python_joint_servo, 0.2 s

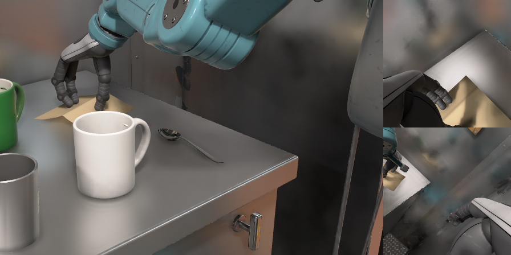R joints 20 -5 -27 130 -14 -114 18, 398 -97 216, 0 0 -100, 100 0 0, 96, tips 15 -12 123, 21 106 124, 4 106 125. L joints 41 8 -34 58 -1 -63 49, 604 183 23, 0 0 -100, -95 -31 0, 41, tips 15 -22 125, 21 -78 126, 4 -77 125. Torso joints 465. Camera -209 740 400, 65 -65 -40, -70 -71 2
right.servo_j([0.347, -0.086, -0.468, 2.275, -0.244, -1.998, 0.321])
right.gripper.move(0.096)
right.move_thumb(0.015, -0.012, 0.123)
right.move_index(0.021, 0.106, 0.124)
right.move_middle(0.004, 0.106, 0.125)
left.servo_j([0.714, 0.132, -0.592, 1.017, -0.017, -1.098, 0.847])
left.gripper.move(0.041)
left.move_thumb(0.015, -0.022, 0.125)
left.move_index(0.021, -0.078, 0.126)
left.move_middle(0.004, -0.077, 0.125)
torso.move(0.465)

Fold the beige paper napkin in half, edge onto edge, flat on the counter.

left.servo_j([0.714, 0.136, -0.589, 1.037, -0.014, -1.115, 0.842])
left.gripper.move(0.022)
left.move_thumb(0.015, -0.031, 0.125)
left.move_index(0.021, -0.065, 0.126)
left.move_middle(0.004, -0.065, 0.125)
